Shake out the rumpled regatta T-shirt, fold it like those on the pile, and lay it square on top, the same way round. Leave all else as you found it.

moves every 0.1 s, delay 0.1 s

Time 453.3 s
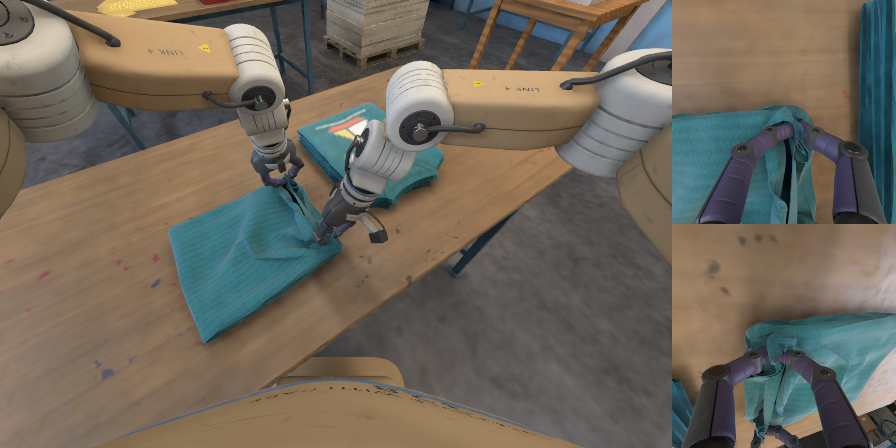C554 R491611317462593497427468440001t500480644i500498643e568534304 L465609359494594532586488550002t500521644i500502643e433522302 E500554

Rt500484502i500537503 Lt500515502i500462503
R500499499t500492501i500520501 Lt500508501i500480501
Ri500507500 Lt500502500i500492500
hold
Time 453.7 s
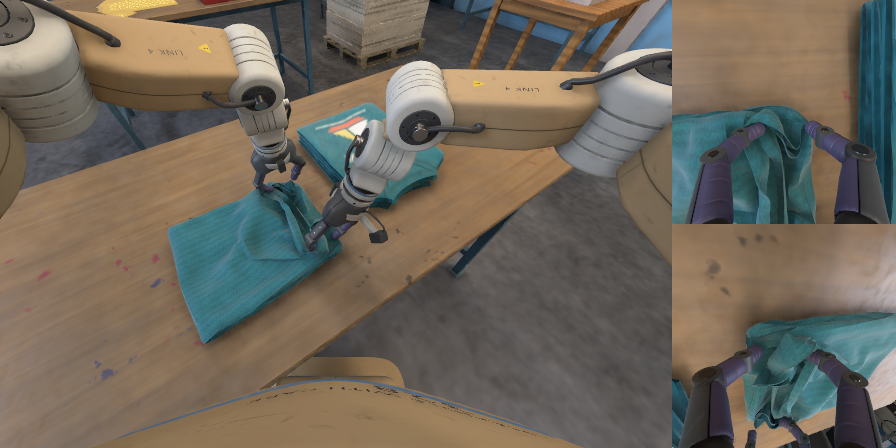C554 R491611317462593497427468440051t500466646i500534647e568534304 L465609359494594533586488550051t500534646i500466646e433522302 E500554

hold
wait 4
R502498500502498499500 L502499501499502501500
R505498502503497498500 L505499503499504501500
R508498503505496496500 L508500504499506502500
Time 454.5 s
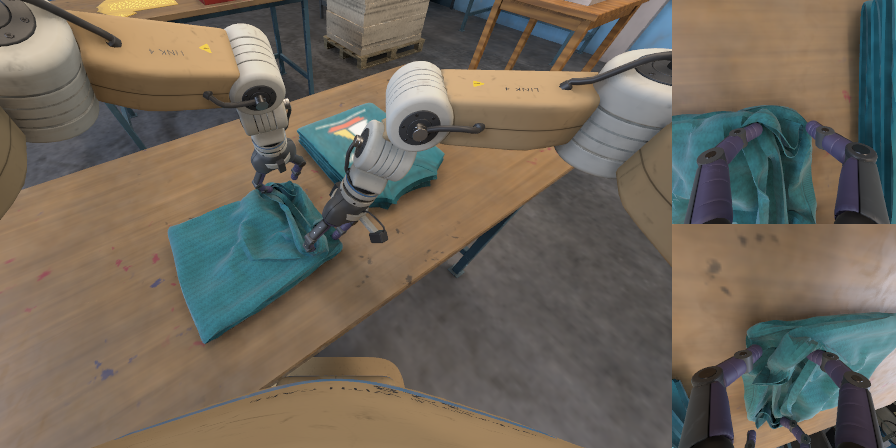C554 R492611317463593498428470438051t500466646i500533647e568533304 L466609360494595532587489549051t500534646i500467646e435522302 E500554

R509498504507494495500 L508500505499508502500
R507498504507493495500 L508500504498509502500
R506499503507494494500 L507499502498509502500
R504497502506494493500 L505498500499509503500
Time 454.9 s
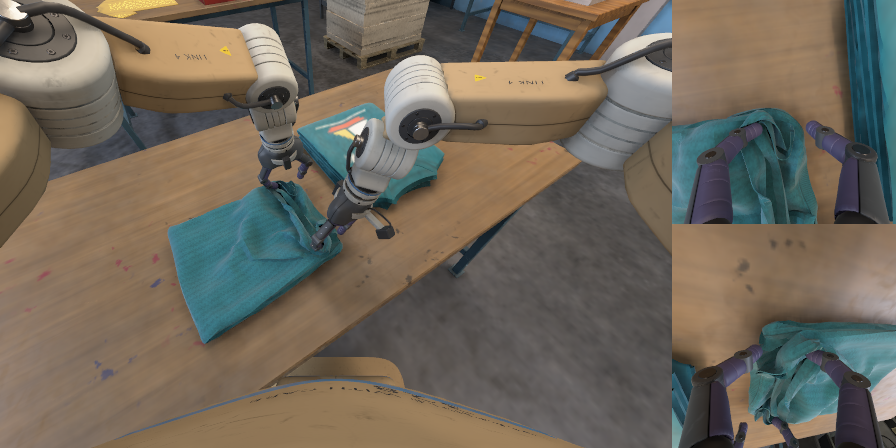C554 R495611320469595503432480430051t500466646i500533647e567530303 L469609362495595530592493539051t500534646i500467646e441524301 E500554

R502496500505494492500 L504497500499509503500
R501495500504494491500 L504495499499509502500
R500493500504495491500 L503494499499509502500
R500493500503495493500 L502494498499508502500
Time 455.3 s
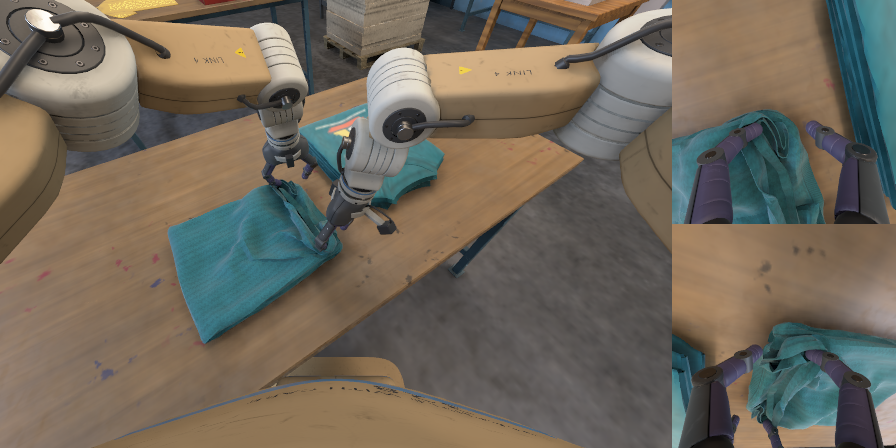C554 R496610321480598507436493423051t500466646i500533647e560526302 L471608363495596529596497527051t500534646i500467646e444523301 E500554

R500494499502496495500 L502495498499505501500
R500496499501498497500
R500498499 L500498498500501500500
hold
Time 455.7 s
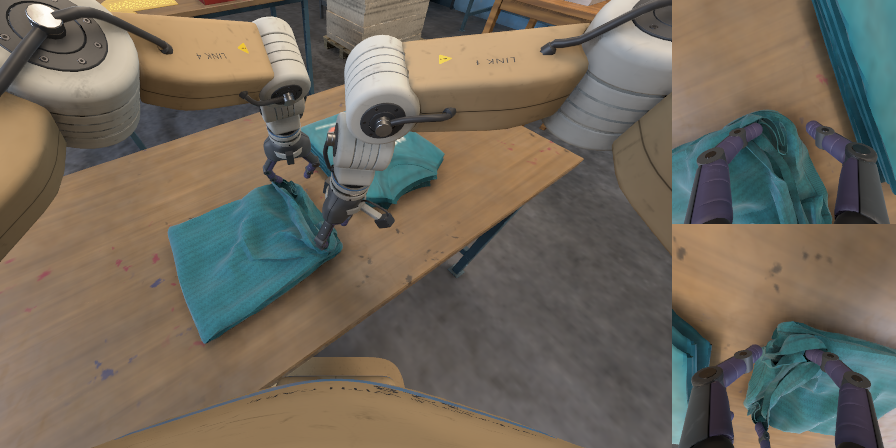C554 R496608321486599509440499420051t500466646i500533647e556524302 L472607363496596528598499520051t500534646i500467646e445523300 E500554

hold
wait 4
R500492500 L500491498
R500485502e499487497 L500484498
R501481502e499483496 L501480498
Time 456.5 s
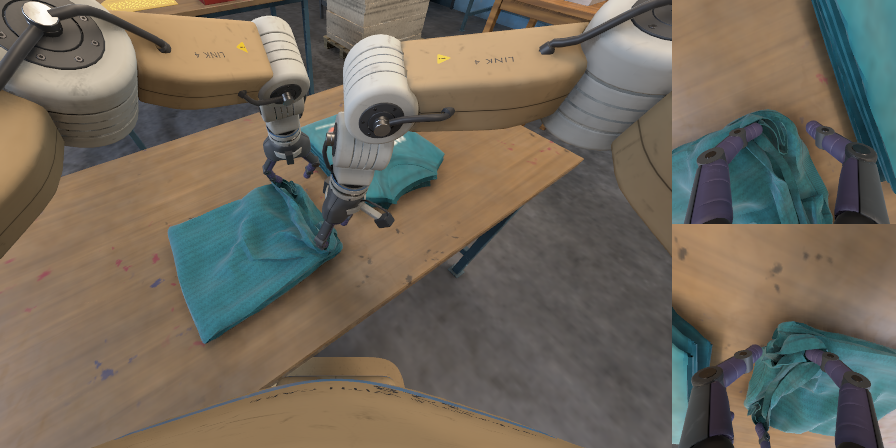C554 R496606321486599509439499420051t500466646i500533647e556521301 L472605362496596528598499520051t500534646i500467646e444521300 E500554

R501483501e498483495 L501482499e506500499
R500488501e498489497 L501489499e505503499
R500495500e497495498 L500496498
Re499500500
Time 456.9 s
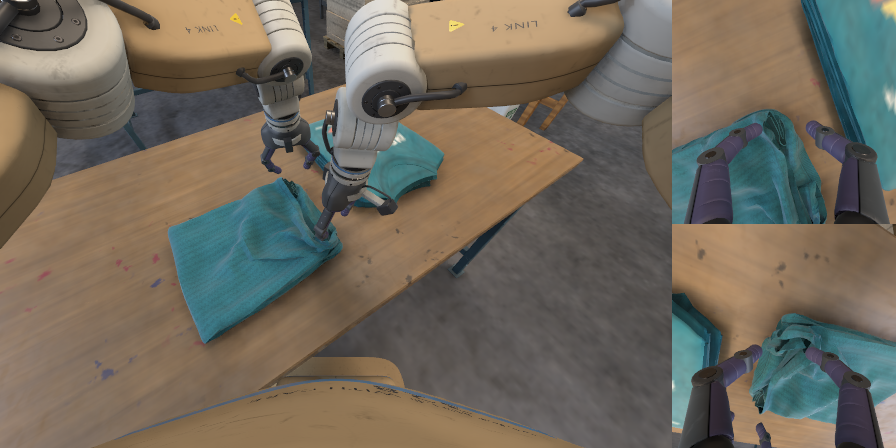C554 R497601322486599509439499420051t500466646i500533647e556516300 L473600363496596528598498520051t500534646i500467646e445520300 E500554

hold
hold
hold
hold
R494498496t500488500i500511500 L494498494t500512500i500488500
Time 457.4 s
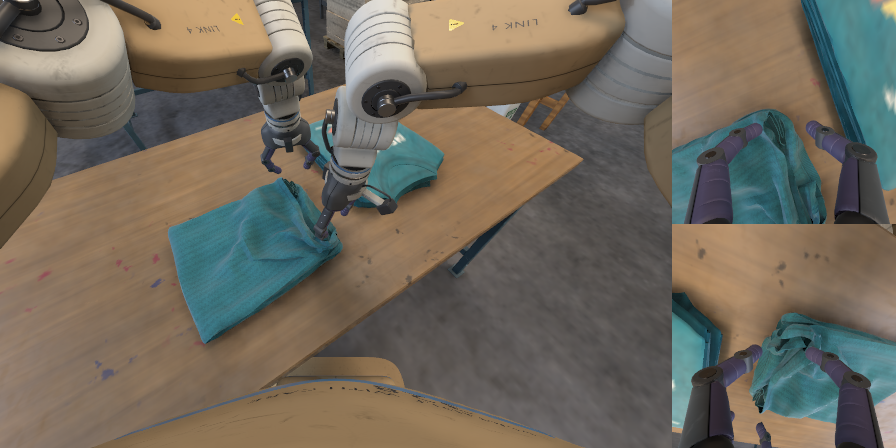C554 R497601322486599509439499420051t500466646i500533647e556516300 L473600363496596528598499520051t500534646i500467646e445520299 E500554

R487497493t500480500i500520500 L488498489t500520500i500480500
R483497492i500518500 L485498487
R485499492 L487500489
R490503495 L492505493
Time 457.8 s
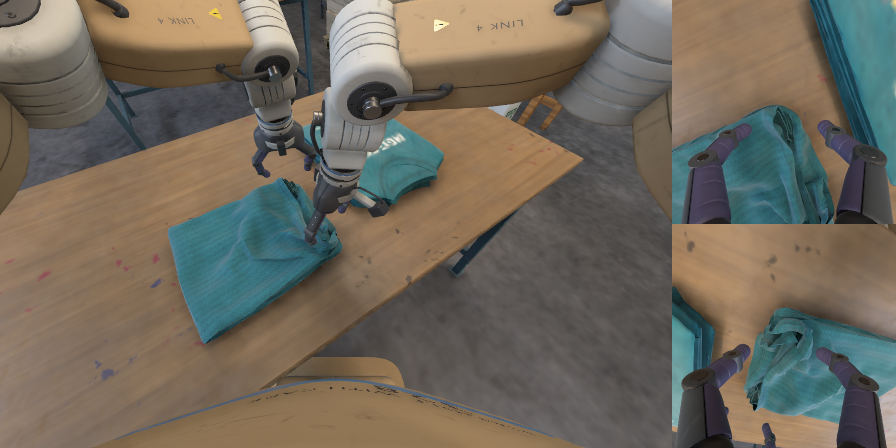C554 R492601320486599509440499420086t500448647i500551647e551516299 L468600359496596528598498520086t500552646i500449647e437517300 E500554

R496508498 L497510496
R500516499 L499516497
R501521498 L499520498
R500521499 L499519498
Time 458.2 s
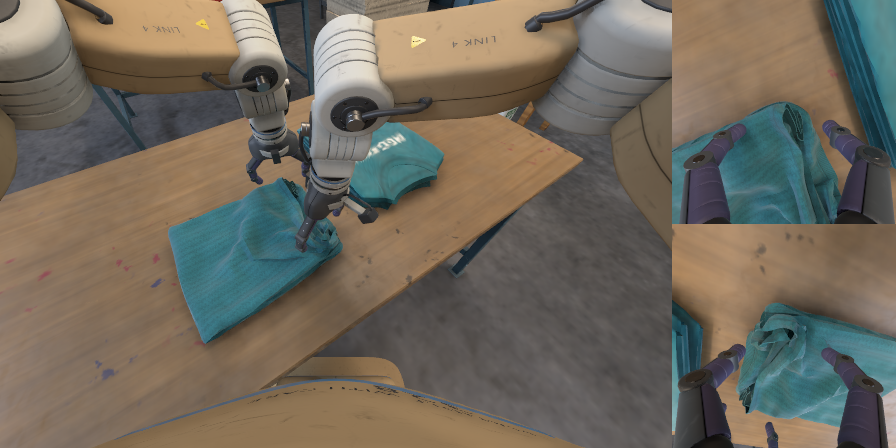C554 R490606320486599509439499420090t500447646i500553647e549520299 L467605358496596528598499520090t500554646i500447646e435520302 E500554

R500518499 L499515498
R500510499 L500508498
hold
hold
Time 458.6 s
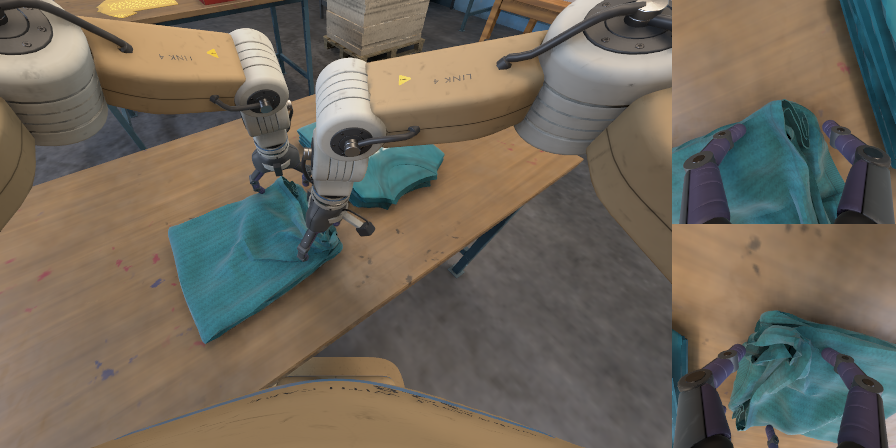C554 R489613320486599509440499420090t500446646i500553647e549524300 L467611358496596528598499520090t500554646i500447646e435523302 E500554

hold
hold
R502499500t500514500i500489500 L501499499t500486500i500512500
R503500501 L503499500t500485500
R504501502i500489500 L505500501t500488500i500512500
